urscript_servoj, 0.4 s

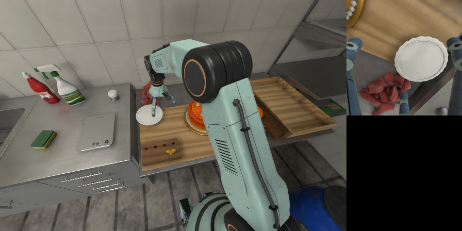R joints -17 34 78 -3 61 -68, 548 164 157, 0 0 -100, 7 100 0, 142, tips 0 -82 146, 71 41 146, -71 41 147. Torso joints 282. Base. Camera 46 194 686, 60 -13 -79, -21 -98 0
servoj([-0.2903, 0.5986, 1.3571, -0.0453, 1.0672, -1.1930])
rq_move(0)
set_thumb([0.000, -0.082, 0.146])
set_index([0.071, 0.041, 0.146])
set_middle([-0.071, 0.041, 0.147])
set_torso([0.282])
set_base([0.000, 0.000, 0.0000])

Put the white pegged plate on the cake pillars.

servoj([-0.3754, 0.7679, 1.1607, -0.0539, 1.0908, -1.0856])
set_thumb([0.000, -0.082, 0.147])
set_index([0.070, 0.040, 0.147])
